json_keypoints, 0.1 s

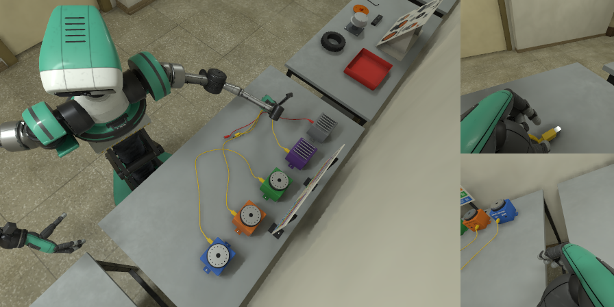R 328 -352 190, -14 81 -57, 96 -4 -29, 96, tips 15 -12 123, 21 106 124, 4 106 125, -13 107 122, -28 104 102. L 328 734 42, 0 58 -82, 100 1 0, 15, tips 15 -26 124, 15 -68 126, 6 -44 74, -10 -40 66, -21 -39 60. Base. Camera 767 -87 1207, -27 34 -90, 65 75 9
{"right": {"points": [344.4, -449.8, 258.4, 272.1, -350.1, 207.4, 382.9, -354.7, 173.3], "thumb": [15.0, -12.0, 123.1], "index": [21.1, 105.7, 124.2], "middle": [4.0, 106.2, 125.3], "ring": [-12.5, 106.7, 121.6], "little": [-28.1, 104.4, 102.2]}, "left": {"points": [329.0, 665.1, 139.8, 345.7, 734.5, 41.8, 311.2, 734.1, 41.7], "thumb": [14.6, -26.4, 124.3], "index": [15.1, -68.1, 125.5], "middle": [6.2, -43.9, 74.3], "ring": [-9.6, -40.3, 66.0], "little": [-21.4, -38.8, 59.8]}, "base": [0.0, 0.0, 0.000]}

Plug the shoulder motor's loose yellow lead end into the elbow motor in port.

{"right": {"points": [344.3, -449.7, 258.4, 272.1, -350.0, 207.4, 382.9, -354.6, 173.4], "thumb": [14.9, -11.9, 123.1]}, "left": {"points": [327.6, 674.7, 133.0, 343.8, 743.3, 34.4, 309.6, 742.7, 34.3], "thumb": [14.3, -26.3, 124.6], "index": [14.9, -68.1, 125.5], "middle": [6.1, -43.9, 74.4], "ring": [-9.6, -40.4, 65.6], "little": [-21.2, -38.8, 59.9]}, "base": [0.0, -0.2, 0.000]}
